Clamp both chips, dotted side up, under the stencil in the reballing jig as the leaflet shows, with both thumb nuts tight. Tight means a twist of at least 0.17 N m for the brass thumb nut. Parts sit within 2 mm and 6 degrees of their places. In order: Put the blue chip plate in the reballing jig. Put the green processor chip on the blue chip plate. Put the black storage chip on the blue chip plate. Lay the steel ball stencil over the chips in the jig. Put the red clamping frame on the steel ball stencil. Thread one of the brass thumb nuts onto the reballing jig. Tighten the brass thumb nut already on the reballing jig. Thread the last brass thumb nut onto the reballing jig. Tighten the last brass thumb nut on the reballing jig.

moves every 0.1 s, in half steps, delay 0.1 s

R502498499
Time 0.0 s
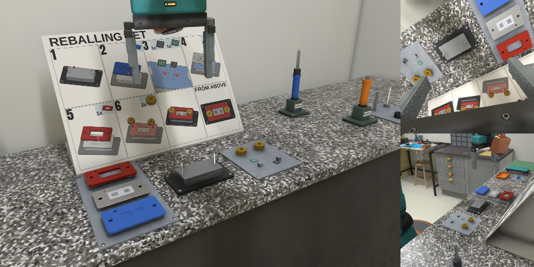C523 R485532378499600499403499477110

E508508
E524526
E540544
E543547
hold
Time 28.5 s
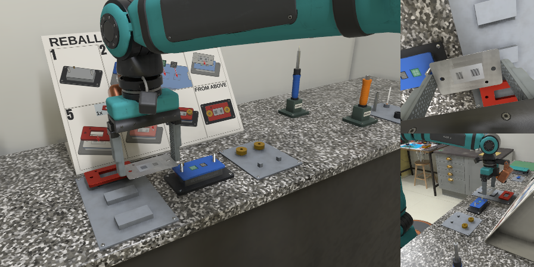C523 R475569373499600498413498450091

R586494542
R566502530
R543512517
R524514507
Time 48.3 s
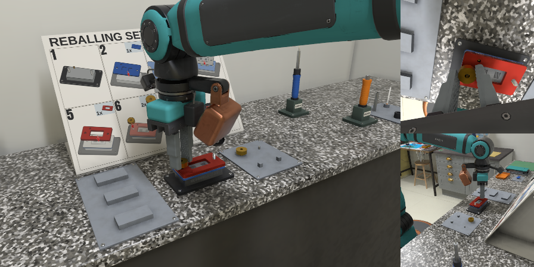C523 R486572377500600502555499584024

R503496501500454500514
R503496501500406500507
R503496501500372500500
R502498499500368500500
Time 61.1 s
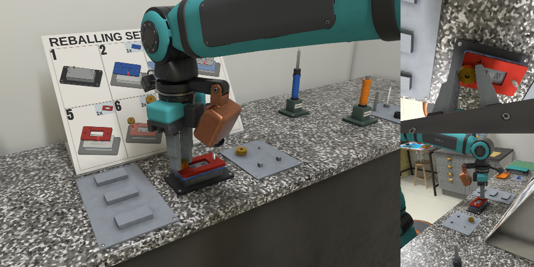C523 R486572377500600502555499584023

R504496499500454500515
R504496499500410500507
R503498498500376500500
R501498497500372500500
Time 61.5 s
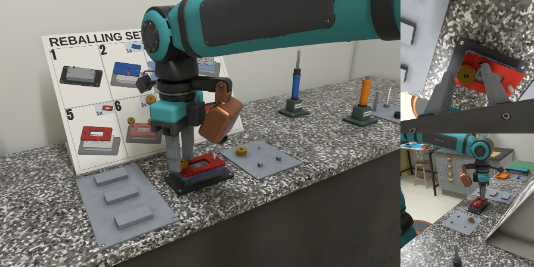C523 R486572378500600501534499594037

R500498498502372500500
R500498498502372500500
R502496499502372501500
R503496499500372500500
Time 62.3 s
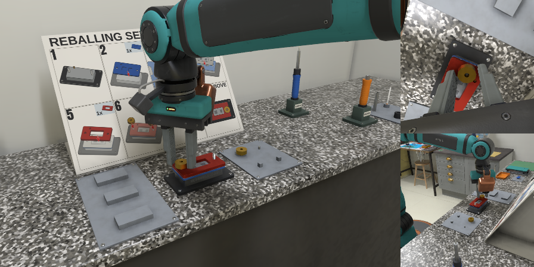C523 R486572378499600500404499529030

R502498498500372500500
R502498498500372500500
R503498499500372500500
R503498499500372500500
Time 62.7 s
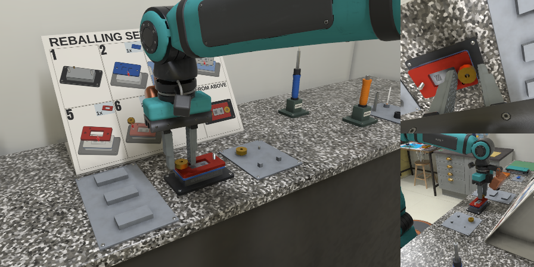C523 R486572377500600499413499451030

R503498500500372500500
R502498499500372500500
R504498498501372502500
R503496497500372502500
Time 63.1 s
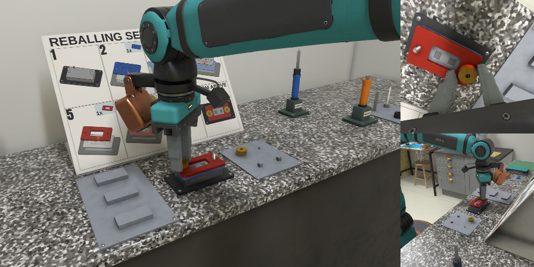C523 R486572378501600499475499403030

R504496498500372500500
R502496500500372500500
R502498501498372499500
R503498499500374500500
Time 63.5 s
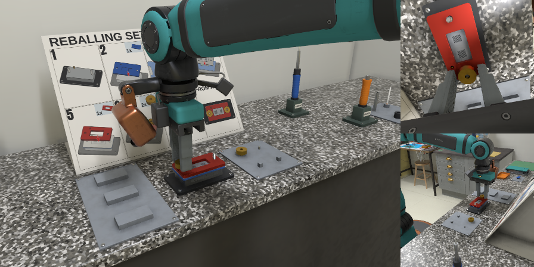C523 R486572377501600500553499415030

R501498499500372500500
R500498497500372500500
R501498497500372500500
R502498498500380500500
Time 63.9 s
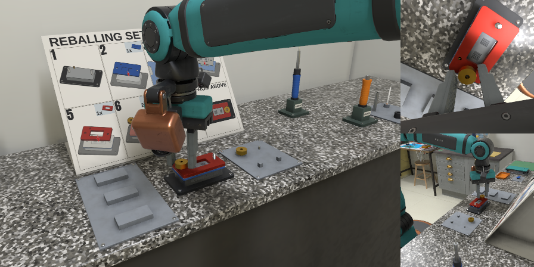C523 R486572378501600500598499480030

R502496498502418500500
R502496498500460498500
hold
hold
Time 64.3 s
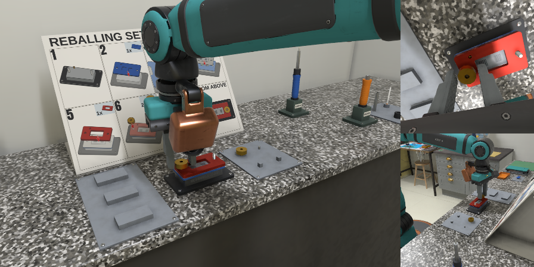C523 R486572377501600501594499535030

R503498499
R503498499502508501469
R503498499502544501500
R503498499500588500500
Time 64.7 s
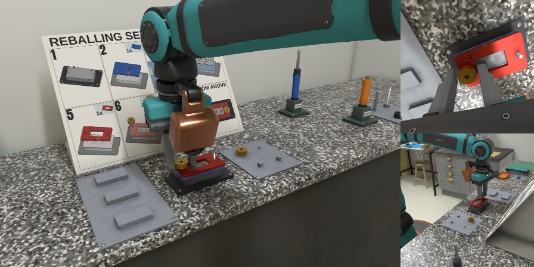C523 R486572377501600501594499535024

R502498499499618502500
R502498498500628502500
R502496500500628500500
R502496499500628500500
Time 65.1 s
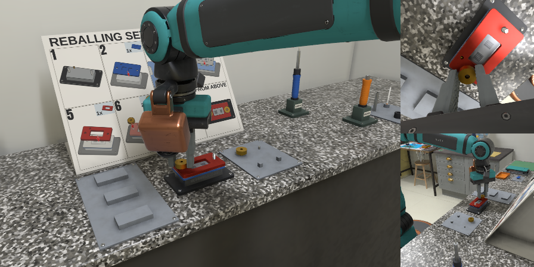C523 R486572377501600500596499473023

R502496499500628500500
R502496499501628502500
R500496500502628501500
R502496501502628501500
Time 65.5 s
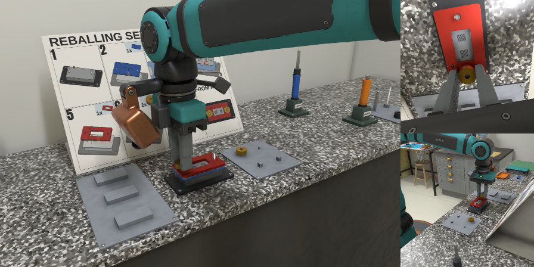C523 R486572377501600499547498412023

R502496501502628501500
R502496500502628500500
R500496500502628502500
R501496502503628501500
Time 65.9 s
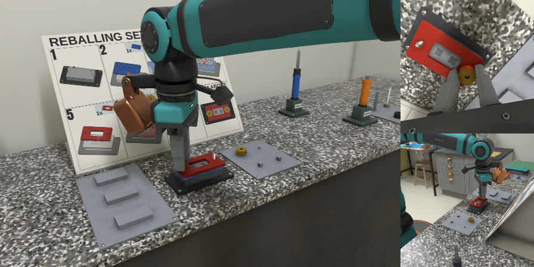C523 R486573377500600498469498405023

R501496502503628501500
R501496501500628500500
R502496501500628500500
R502496501502628501500
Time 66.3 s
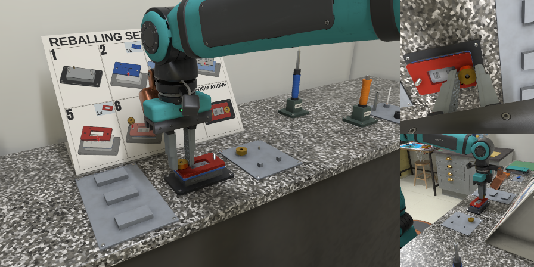C523 R486573377499600498410498457023

R502496500502628499500
R502496502502628498500
R504496501500628500500
R504496500500628500500
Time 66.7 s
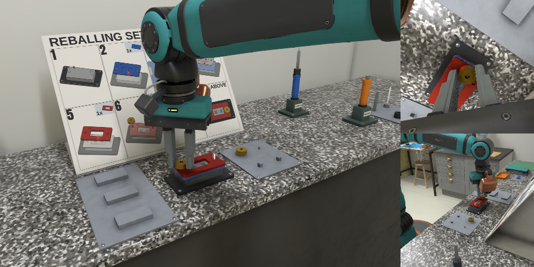C523 R486573377498600499407499535023

R503496501502628499500
R503496500501628499500
R504496501501628498500
R504496500500628500500
